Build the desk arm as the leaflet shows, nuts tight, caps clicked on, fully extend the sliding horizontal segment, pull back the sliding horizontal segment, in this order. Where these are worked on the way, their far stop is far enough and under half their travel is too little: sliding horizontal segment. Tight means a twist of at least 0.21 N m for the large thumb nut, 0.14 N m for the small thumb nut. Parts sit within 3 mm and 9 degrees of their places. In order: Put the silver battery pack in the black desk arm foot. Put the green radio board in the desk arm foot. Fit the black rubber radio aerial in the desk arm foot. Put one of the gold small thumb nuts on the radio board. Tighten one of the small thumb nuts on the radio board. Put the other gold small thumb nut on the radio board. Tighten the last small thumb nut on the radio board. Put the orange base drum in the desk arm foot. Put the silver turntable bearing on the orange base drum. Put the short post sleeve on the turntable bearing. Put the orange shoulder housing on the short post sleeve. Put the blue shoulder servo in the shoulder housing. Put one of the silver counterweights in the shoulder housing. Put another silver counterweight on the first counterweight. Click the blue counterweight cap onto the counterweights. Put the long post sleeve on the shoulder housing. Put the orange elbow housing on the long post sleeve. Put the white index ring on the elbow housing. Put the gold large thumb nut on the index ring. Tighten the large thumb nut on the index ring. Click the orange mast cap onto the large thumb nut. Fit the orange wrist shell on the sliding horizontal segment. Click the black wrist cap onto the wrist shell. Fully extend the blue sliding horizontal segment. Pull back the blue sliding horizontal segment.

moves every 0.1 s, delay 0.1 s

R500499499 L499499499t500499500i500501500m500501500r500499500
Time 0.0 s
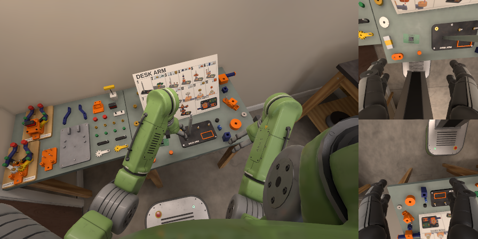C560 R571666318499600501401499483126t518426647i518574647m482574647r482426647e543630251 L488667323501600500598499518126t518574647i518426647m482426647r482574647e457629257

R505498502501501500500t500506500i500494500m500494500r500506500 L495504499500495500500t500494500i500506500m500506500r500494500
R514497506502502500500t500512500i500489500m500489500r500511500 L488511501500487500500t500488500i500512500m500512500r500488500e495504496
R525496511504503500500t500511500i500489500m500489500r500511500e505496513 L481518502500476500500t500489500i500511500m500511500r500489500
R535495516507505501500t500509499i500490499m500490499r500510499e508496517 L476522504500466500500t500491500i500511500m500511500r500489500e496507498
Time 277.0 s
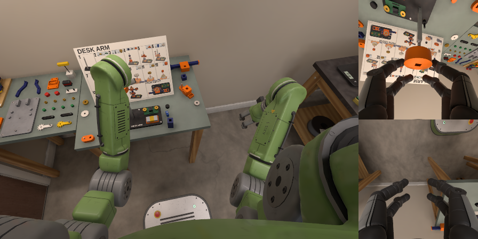C560 R576664342496598519401499483039t519472647i518528647m482527647r482473647e549634266 L439629365471576558410499457052t518534647i518465647m482479645r482520645e452631270

Lm500496501r500504501
Lt500490498i500515497m500503499r500497499
Lt500488498i500518496m500507498r500493498
Lt500487498i500519496m500507498r500493498
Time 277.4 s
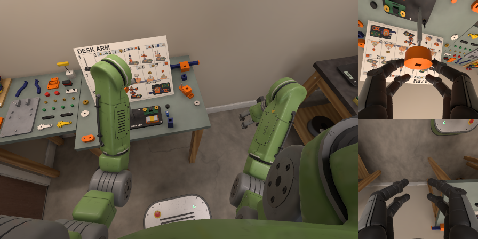C560 R576664342496598519401499483039t519472647i518528647m482527647r482473647e549634266 L439629365471576558410499457052t518533647i518465647m482477645r482523645e452631270

L499502498t500488498i500518497m500504499r500496499
L500505497501501500500t500490498i500515497m500499500r500501500
L500510497t500492498i500512498m500495501r500505501
L499514498t500493499i500510499m500493502r500507502
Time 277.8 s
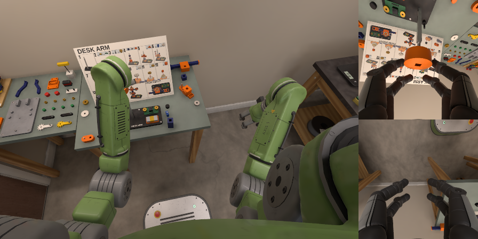C560 R576664342496598519401499483039t519472647i518528647m482527647r482473647e549634265 L439630365472576559409499458052t518533647i518465647m482481644r482519644e451633268

L499515498t500494499i500509499m500494502r500506502
L499513498t500492499i500512498m500499500r500501500
L500511499t500490498i500515497m500503499r500497499
L500509499i500517497m500505499r500495499
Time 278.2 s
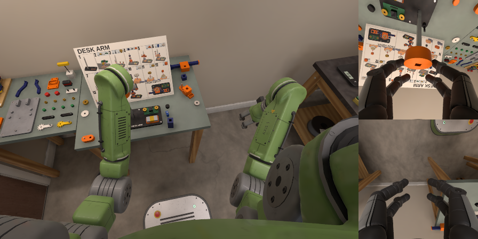C560 R576664342496598519401499483039t519472647i518528647m482527647r482473647e549634266 L439636365472576559409499458052t518533647i518465647m482476646r482524645e451635265

L500507499t500490498i500516497m500504499
L499508499i500515497m500502499
L500513499t500491498i500513497m500498500r500502500
L500519498t500493499i500511498m500496501r500504501
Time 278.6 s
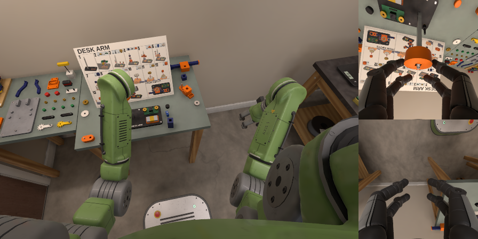C560 R576664342496598519401499483039t519472647i518528647m482527647r482473647e549634266 L439640365472576559409499458052t518533647i518465647m482480644r482520645e451637264

L500525499i500510498m500495501r500505501
L500529499i500511498m500498500r500502500
L500535499t500490498i500514497m500502499r500498499
L500539499t500488498i500516497m500505499r500495499
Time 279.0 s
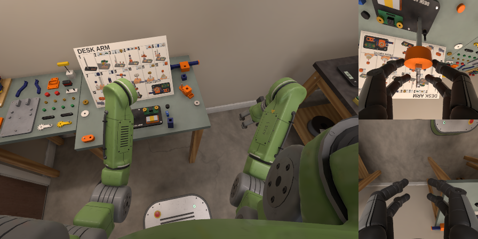C560 R576664342496598519401499483039t519472647i518528647m482527647r482473647e549634266 L439651365471576559409499458052t518534647i518466647m482476645r482524645e451640259

L500541499t500487498i500518497m500506499r500494499
L500541498t500487497i500517496
L500541498t500489498i500515497m500501500r500499500
L500539498t500491498i500512498m500496501r500504501
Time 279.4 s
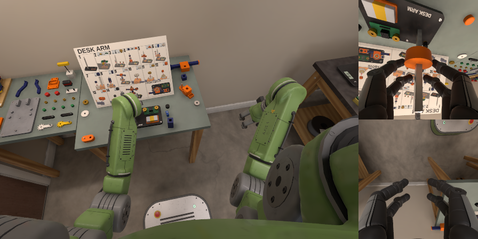C560 R576664342496598519401499483039t519472647i518528647m482527647r482473647e549634266 L439668365471576559409499457052t518534647i518466647m482481644r482518644e450643253

L500533498t500493498i500510498m500494501r500506501
L500525498t500494499i500509499m500493502r500507502
L500517498t500493499m500496501r500504501
L500511498t500490498i500514497m500503499r500497499
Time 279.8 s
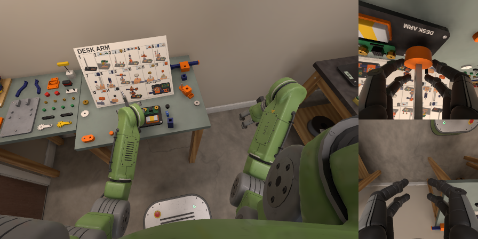C560 R576664342496598519401499483039t519472647i518528647m482527647r482473647e549634266 L439681365471576559409499458053t518534647i518465647m482475646r482524646e450644251

L499507499t500487498i500519496m500508498r500492498
L499506499m500508498r500492498
Li500518496m500504499r500496499
Lt500490498i500515497m500499500r500501500
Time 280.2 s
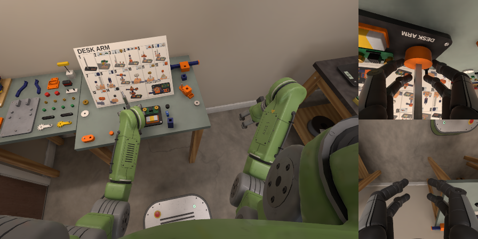C560 R576664342496598519401499483039t519472647i518528647m482527647r482473647e549634266 L439684365472576559409499458052t518533647i518466647m482482644r482518644e450644251

L500501499t500492498i500512498m500495501r500505501
L500503499t500493499i500510499m500493502r500507502
Lt500494499i500509499m500493502r500507502
Lt501493499i500510499m500497501r500503501
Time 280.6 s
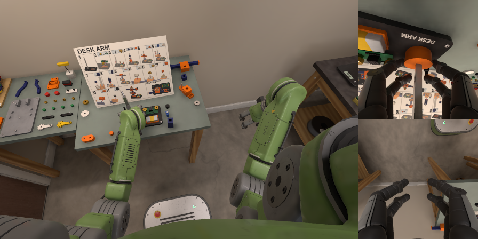C560 R576664342496598519401499483039t519472647i518528647m482527647r482473647e549634266 L439685365471575559409499458052t518534647i518465647m482477645r482523645e450644251

Lt501491498i500513497m500502499r500498499
Lt500489498i499516497m500505498r500494498
Li500517496m500506498
Lt500488498
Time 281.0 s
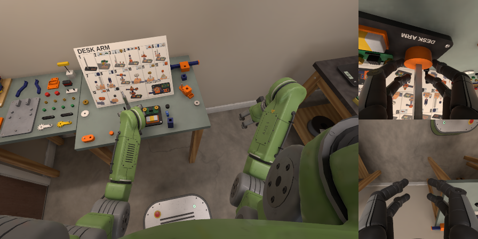C560 R576664342496598519401499483039t519472647i518528647m482527647r482473647e549634266 L439685365471576559409499458052t518534647i518466647m482478644r482521645e450644251

Lt500491499i500512498m500501500r500499500
L499499499t500497499i500504499m500499500r500501500
L499498499t500501500i500499500m500497500r500502500
Lt500501500i500499500m500496500r500503500
Lt500502500i500499500r500503500
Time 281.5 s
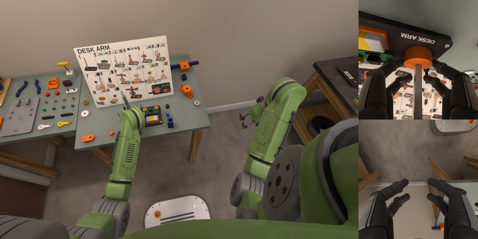C560 R576664342496598519401499483039t519472647i518528647m482527647r482473647e549634266 L439684365472576559409499458055t518535647i518464647m482479644r482520644e450644251

L500498499t500502500i500498500m500496501r500504501
L500497498t500505500i500495500m500492501r500508501
L500492489499500501500t500508500i500492500m500484502r500517502
L501487480498500502500t500505500i500495500m500485502r500516502
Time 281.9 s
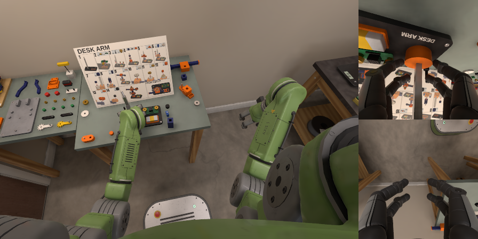C560 R576664342496598519401499483039t519472647i518528647m482527647r482473647e549634266 L439684364471576559409499458062t518539647i518461647m482472645r482527645e450644250

L501484476t500501500i500499500
L499485477498500500500r500505500
L498485478498500500500m500498500
L497485479r500502500
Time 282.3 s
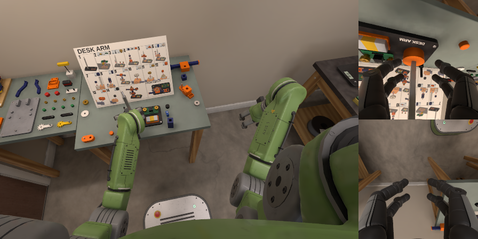C560 R576664342496598519401499483039t519472647i518528647m482527647r482473647e549634266 L439678355471577557409496458068t518542647i518458647m482460647r482541647e449644243

L496485481499499499500m500499500r500501500
L494485481499499497500m500499500
L492484481499500496500
L491485481499500496500
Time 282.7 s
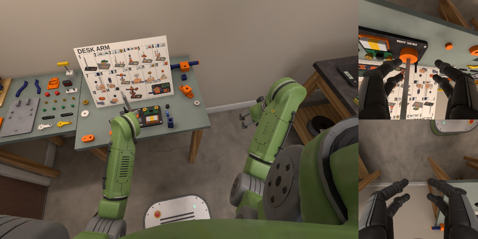C560 R576664342496598519401499483039t519472647i518528647m482527647r482473647e549634266 L438672347472578556410498457068t518542647i518458647m482459647r482542647e448644237

L489485483500500495500
L486485484500500495500
L485483486500499494500
L485483487500499493500
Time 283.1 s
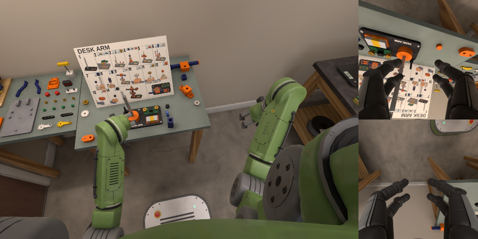C560 R576664342496598519401499483039t519472647i518528647m482527647r482473647e549634266 L433665341478580556409504458068t518542647i518458647m482458646r482542647e448643233

L485484487501500493500
L484485487501500494500
L483486487500500494500
L483484486500500493500
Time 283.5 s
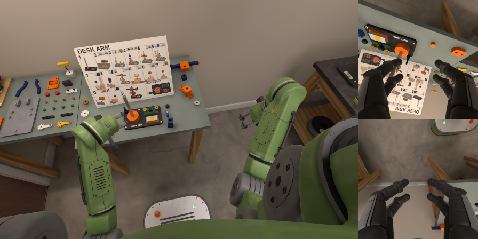C560 R576664342496598519401499483039t519472647i518528647m482527647r482473647e549634266 L427659336486581556410514458068t518542647i518458647m482458646r482542647e450642232

L477481481500500493500
L469477475500499493500
L464478470
L463480468499500499500
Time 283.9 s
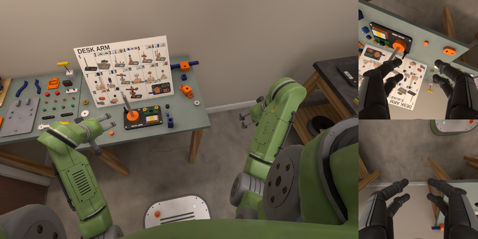C560 R576664342496598519401499483039t519472647i518528647m482527647r482473647e549634266 L417651327494582557412523457068t518542647i518458647m482458646r482542647e451641233

L462484467498500503500
L461487466497500505500
L462488465497500506500
L463488465497500506500
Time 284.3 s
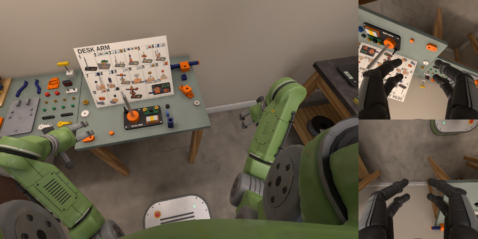C560 R576664342496598519401499483039t519472647i518528647m482527647r482473647e550634266 L401645314491583555411519458068t518542647i518458647m482458646r482542647e451638236

L462489466497500507500
L461491466497500506500
L461493465497500505500
L462496463498499504500
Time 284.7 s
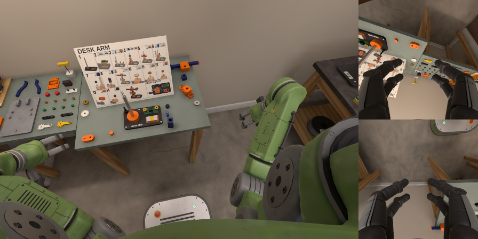C560 R576664342496598519401499483039t519472647i518528647m482527647r482473647e550634266 L386640300485583553410510458068t518542647i518458647m482458646r482542647e448636238

L464500461499499503500
L465504460
L467506460500500500500
L468508459501499499500
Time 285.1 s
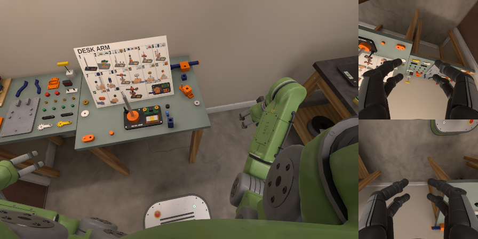C560 R576664342496598519401499483039t519472647i518528647m482527647r482473647e550634266 L371641285483583553410508458068t518542647i518458647m482458646r482542647e442634239

L468509459
L467509460500499501500
L466507461500500502500
L465506462499500504500
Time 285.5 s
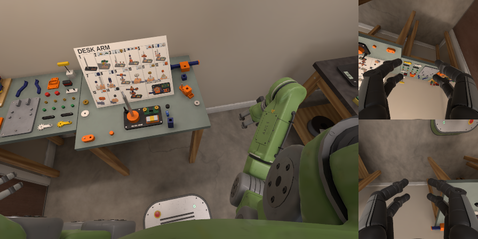C560 R576664342496598519401499483039t519472647i518528647m482527647r482473647e550634266 L358644269483582554410509458068t518542647i518458647m482458646r482542647e433632237

L464504464498500505500
L464503466497499506500
L470502472497499506500
L477502478498499505500
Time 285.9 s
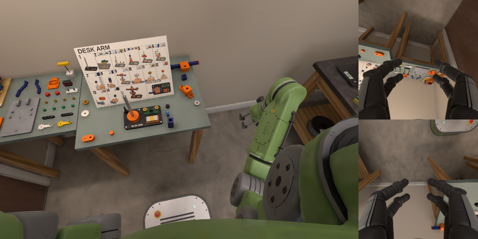C560 R576664342496598519401499483039t519472647i518528647m482527647r482473647e550634266 L343645255478582553409502458068t518542647i518458647m482458646r482542647e424631233

L488502488
L496500495499499502500
hold
L501499500
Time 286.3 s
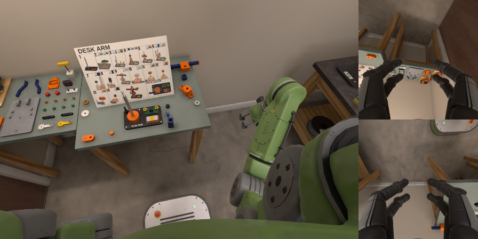C560 R576664342496598519401499483039t519472647i518528647m482527647r482473647e550634266 L339646250474582552410499457068t518542647i518458647m482458646r482542647e422630232

hold
hold
L501500500
hold
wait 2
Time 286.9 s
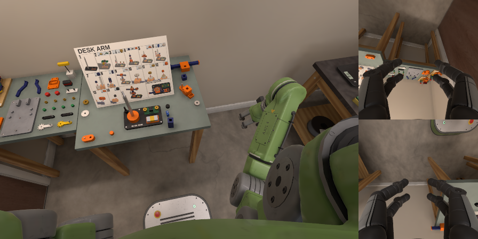C560 R576664342496598519401499483039t519472647i518528647m482527647r482473647e550634266 L339646251474582551410498457068t518542647i518458647m482458646r482542647e422631232

R501498499 L501498500
R501492499e500492500 L501492500e500492500
R501483499e500483500 L501483500e499483500
R501476500e500477501 L500475499e499476500
R501472499e501475501 L501471499e498474499
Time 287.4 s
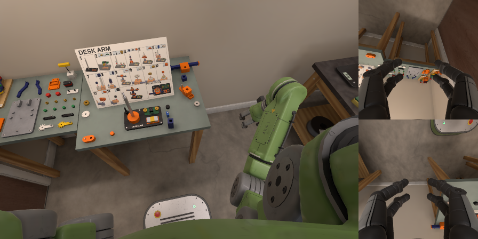C560 R576663342496598519401499483039t519472647i518528647m482527647r482473647e550632266 L339646251474582551410498457068t518542647i518458647m482458646r482542647e422629232

R501472500e500475501 L501472499e498475499
R501476499e500476500 L501475499e499476500
R500478500e500477500 L500477499e500477500
R500481500e499478499 L501481499e501478500
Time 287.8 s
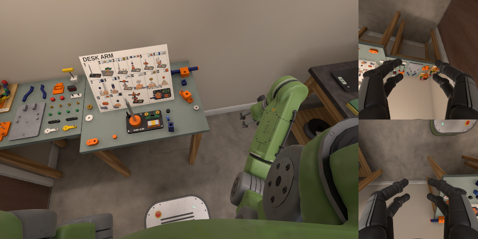C560 R576663342496598519401499483039t519472647i518528647m482527647r482473647e550632267 L339644251474582552410498457068t518542647i518458647m482458646r482542647e422629232

R500488500e499484499 L501488499e502484500
R501496499
R501499499 L501499500
hold
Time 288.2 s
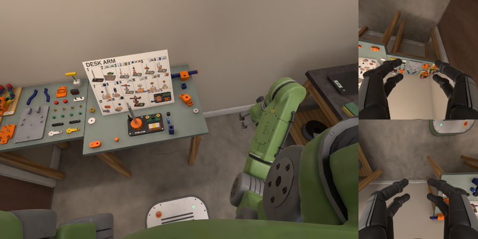C560 R576664342496598519401499483039t519472647i518528647m482527647r482473647e550634266 L339646251474582551410498457068t518542647i518458647m482458646r482542647e422631232

hold
hold
B502501497
B510504488
B521509475
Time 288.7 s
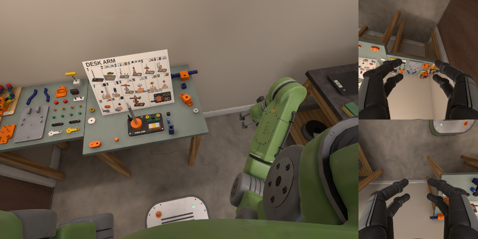C560 R576664342496598519401499483039t519472647i518528647m482527647r482473647e549634267 L339646251474582552410498457068t518542647i518458647m482458646r482542647e422630234

B532514462
B542518450
B551521440
B557523433
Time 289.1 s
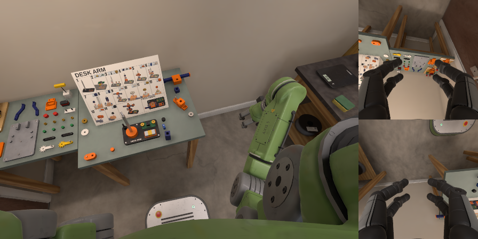C560 R576664343496598520401499483039t519472647i518528647m482527647r482473647e548634270 L338646252474581552410498457068t518542647i518458647m482458646r482542647e420631238

B560524429
B561524427
B561523428
B558522432
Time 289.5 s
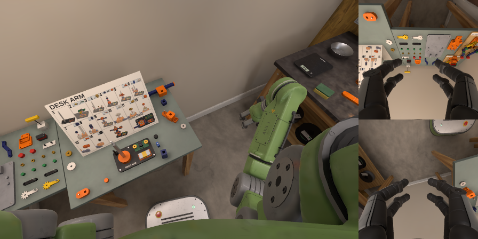C560 R577664342496598519401500483039t519472647i518528647m482527647r482473647e550634268 L339646251474582552410498457068t518542647i518458647m482458646r482542647e422630237

B552521439
B544518447
B535515458
B524510471
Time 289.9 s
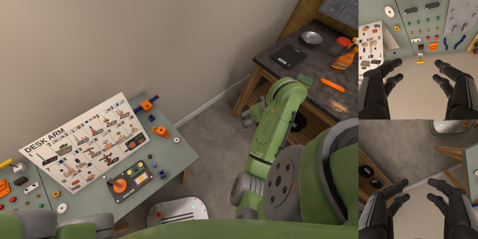C560 R577664341496598519401499483039t519472647i518528647m482527647r482473647e551633265 L339646250474582551410498457068t518542647i518458647m482458646r482542647e423630233

B512506484
hold
hold
hold
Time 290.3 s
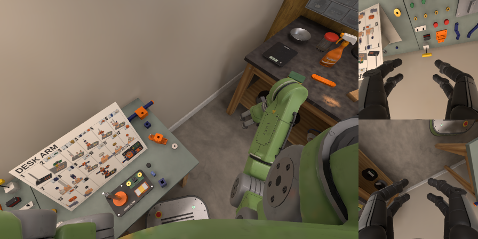C560 R577664341496598519401499483039t519472647i518528647m482527647r482473647e550633265 L339646250474582551410498457068t518542647i518458647m482458646r482542647e423630231

hold
hold
hold
hold
